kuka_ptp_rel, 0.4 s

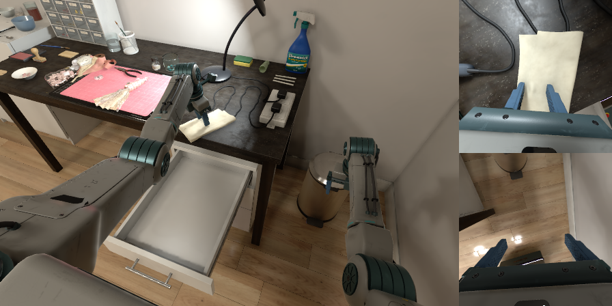R joints 42 -9 53 -16 -96 13, 713 -168 670, -1 -16 -99, -14 -98 16, 110. L joints 56 15 39 16 -87 -44, 804 399 765, 18 -10 -98, -54 -84 -1, 41. Torso joints 660. Head 21 46. Camera 130 30 1371, 65 25 -72, 36 -93 0

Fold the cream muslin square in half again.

R: PTP_REL {A1 0.06, A2 0.01, A3 -0.14, A4 0.01, A5 0.06, A6 0.02}
L: PTP_REL {A1 -1.13, A2 -0.22, A3 1.92, A4 0.02, A5 -0.28, A6 0.42}
L: GRIP(28.8)
